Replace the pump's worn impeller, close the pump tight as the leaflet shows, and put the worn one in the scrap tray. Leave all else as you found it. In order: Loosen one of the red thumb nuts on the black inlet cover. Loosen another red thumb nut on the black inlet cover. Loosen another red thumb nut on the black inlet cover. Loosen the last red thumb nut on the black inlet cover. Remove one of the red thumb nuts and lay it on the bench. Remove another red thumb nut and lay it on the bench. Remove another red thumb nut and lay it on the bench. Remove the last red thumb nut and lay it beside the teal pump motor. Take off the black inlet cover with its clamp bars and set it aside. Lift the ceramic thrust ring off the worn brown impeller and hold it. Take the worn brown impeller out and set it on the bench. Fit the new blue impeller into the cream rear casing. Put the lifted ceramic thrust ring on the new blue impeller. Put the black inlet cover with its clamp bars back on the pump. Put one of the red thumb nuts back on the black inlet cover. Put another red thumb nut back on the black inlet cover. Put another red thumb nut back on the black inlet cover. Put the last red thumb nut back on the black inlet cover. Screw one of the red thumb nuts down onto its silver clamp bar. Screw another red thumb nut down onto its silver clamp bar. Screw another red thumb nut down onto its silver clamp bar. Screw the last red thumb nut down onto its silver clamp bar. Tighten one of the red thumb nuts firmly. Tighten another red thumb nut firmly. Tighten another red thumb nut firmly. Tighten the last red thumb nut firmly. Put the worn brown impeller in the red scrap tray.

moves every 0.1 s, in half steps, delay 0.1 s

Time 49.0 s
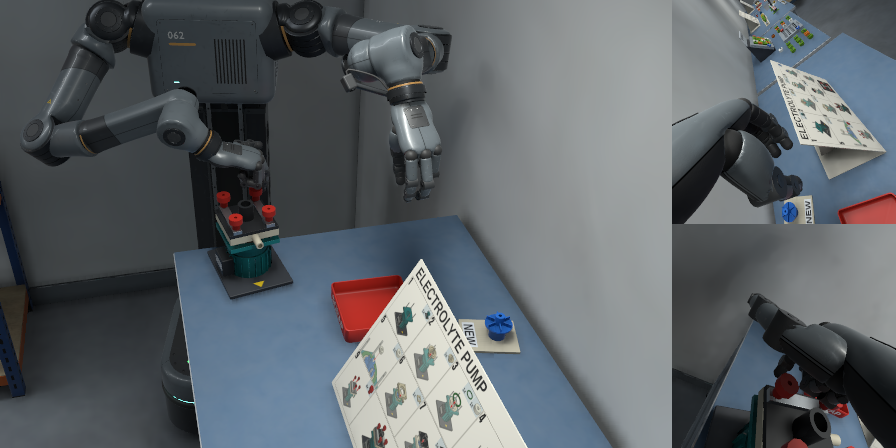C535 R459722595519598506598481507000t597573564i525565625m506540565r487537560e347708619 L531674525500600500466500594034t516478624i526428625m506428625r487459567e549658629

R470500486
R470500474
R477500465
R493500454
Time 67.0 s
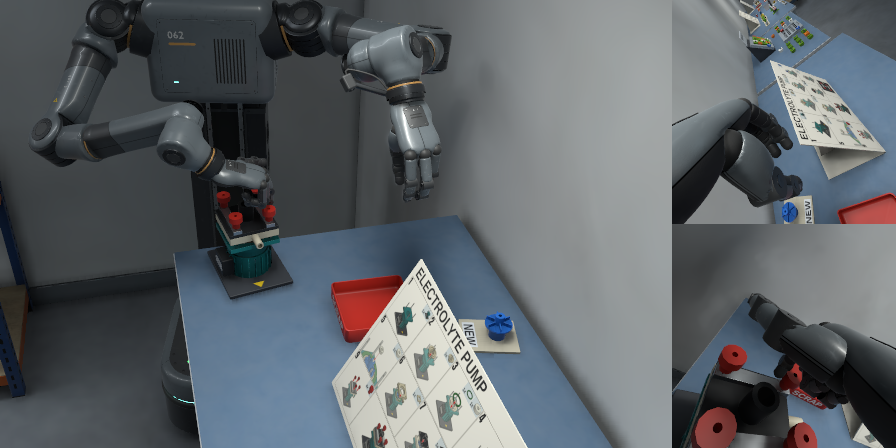C535 R462722577519598506598481507000t597573564i525564625m506540565r487537560e356704612 L531674525500600500466500594034t516478624i526428625m506428625r487459567e549658630

R483500464
R500500460
R517502463
R530502473
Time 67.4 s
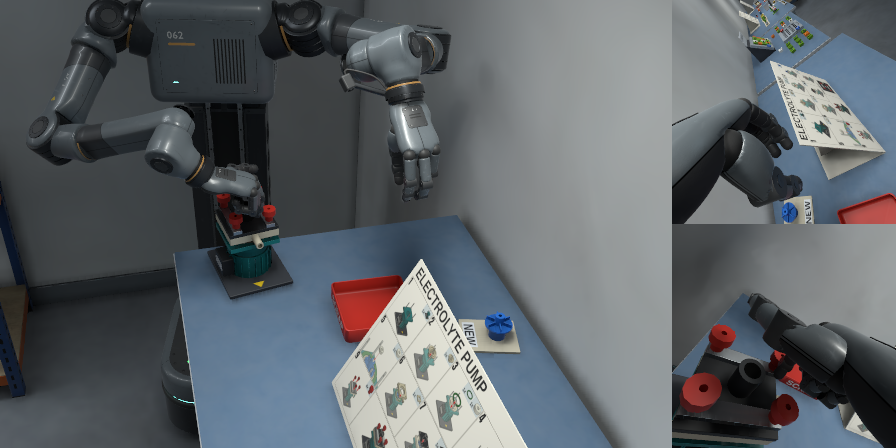C535 R460722568519598507598481507000t597573564i525563625m506540565r487537560e357702610 L531674525500600500466500594034t516478624i526428625m506428625r487459567e549658629

R536502485
R523502493 L500500502
hold
L498498500
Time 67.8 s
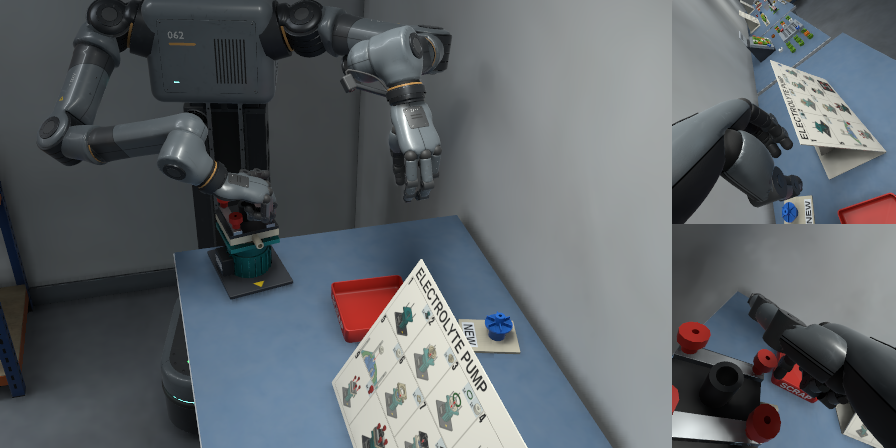C535 R465723566518598507598481507000t597573564i525563625m506540565r487537560e362701608 L531674525500600500466500594034t516478624i526428625m506428625r487459567e549658630

hold
R500496500
R500480500
R500464500
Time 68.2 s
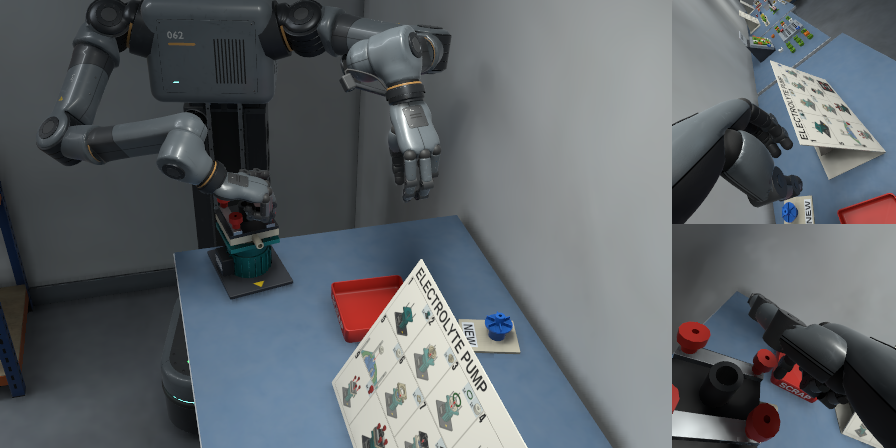C535 R465722566519598506598481507000t597573564i525563625m506540565r487537560e361701608 L531674525500600500466500594034t516478624i526428625m506428625r487459567e549658630

R500454500
R498452500
R498468500
hold
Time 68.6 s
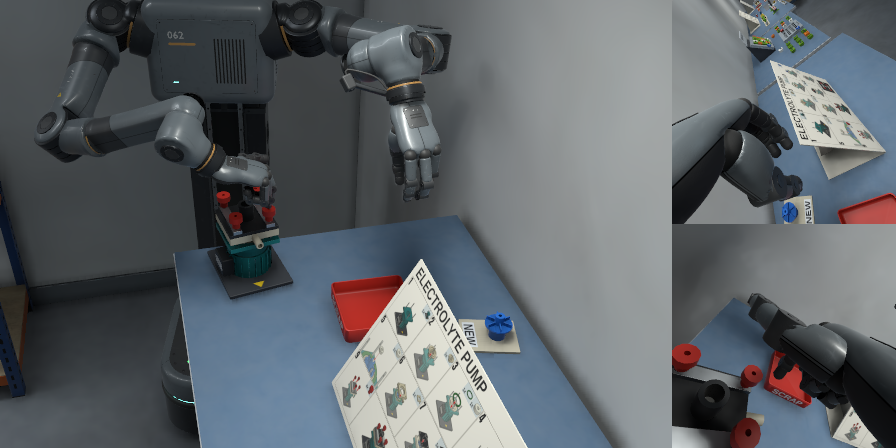C535 R465712566519598506598481507000t597573564i525563625m506540565r487537560e362697605 L531673525500600500466500594034t516478624i526428625m506428625r487459567e549658630

hold
R504502512499542508500t500493510i501508500m500497515r500502506
R509504523500584514500t492477529i501513500m500518551
R513502530500600512500t475464544i501511500m500531555
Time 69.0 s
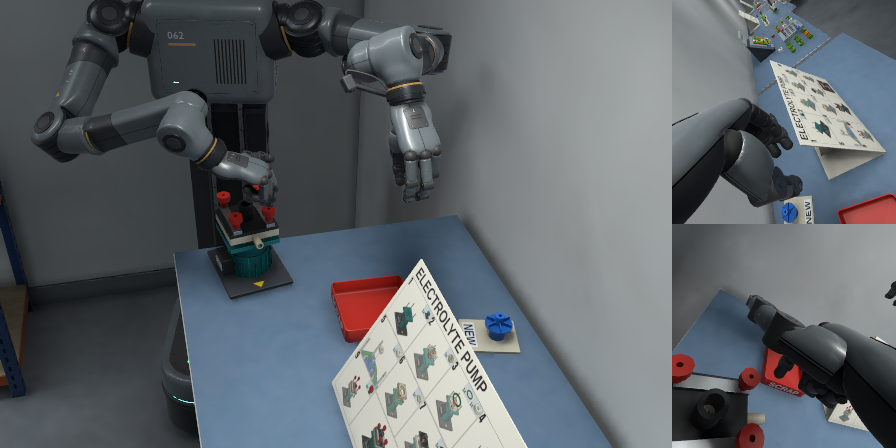C535 R465713567515599503598485486000t597569569i525567625m506537573r487538562e360698606 L531674524500600500466500594034t516478624i526428625m506428625r487459567e549658630

R514500528500604512500t451459546m500534539r500502503e530530510
R516504526502606512500t433466533m500525514r500501502
R515508522506608511500t448479516m500511504
R513514516508606511500e592500491
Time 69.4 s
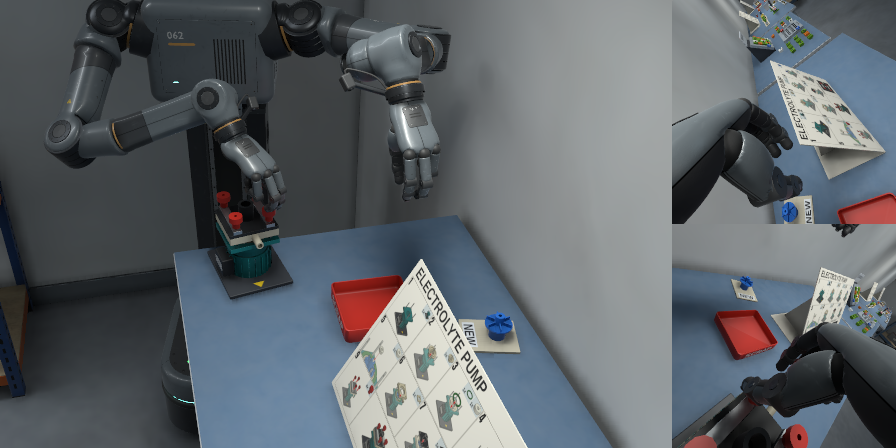C535 R468714573506600497561494421034t540523623i526575625m506572623r487540567e365703608 L531673525500600500466500594034t516478624i526428625m506428625r487459567e549658629

R508518513507600509500t489497500m500502501e579466476
R503512508503566506500t492499499e549462479
R498504502501526504500e519482491
R498500500t496500500
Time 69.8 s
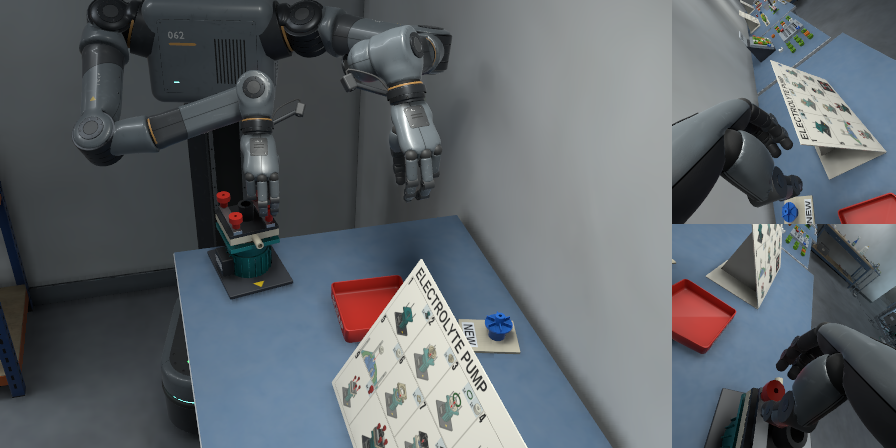C535 R469717575500600500506500400041t519518624i526575625m506575625r487540567e380699605 L531674525500600500466500594034t516478624i526428625m506428625r487459567e549658629

R500498500500500500500
R500500500t500502500i500498500m500498500
R502510502t500505500i500495500m500495500e495496497
R502518502t500505500m500495500e493492495
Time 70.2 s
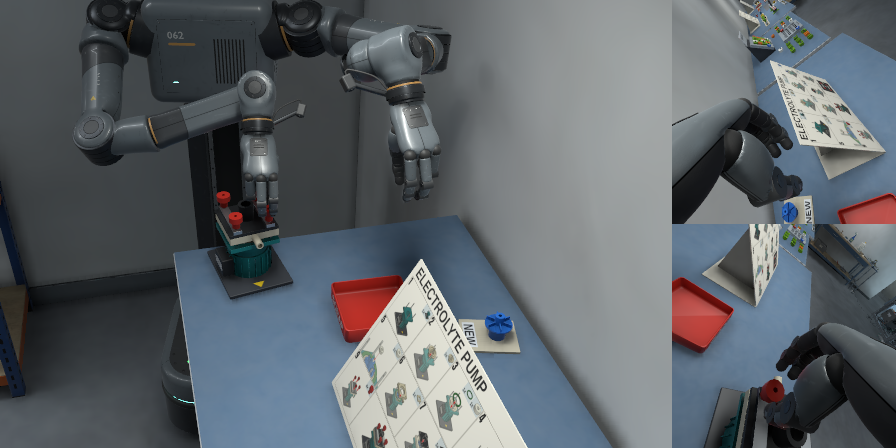C535 R469718575500600500506500400038t517519623i526573625m506574625r487540567e381698604 L531674525500600500466500594034t516478624i526428625m506428625r487459567e549658629

R502518500t500504500i500495500m500495500e493492495
R500514500t500504500i500495500m500495500e493490495
R498508500t500504500i500495500m500495500e493494495
Rt500504500i500495500m500495500
